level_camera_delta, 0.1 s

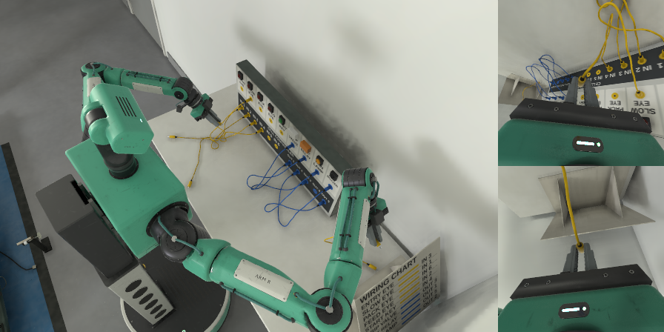R 386 968 400, 36 77 -52, 82 -1 57, 13. L -134 1110 1000, 62 76 -17, 27 0 96, 13. Base. Camera 2127, 0 82 57, 100 0 0

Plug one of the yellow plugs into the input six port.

R501464503499485500487 L500500500500500500487
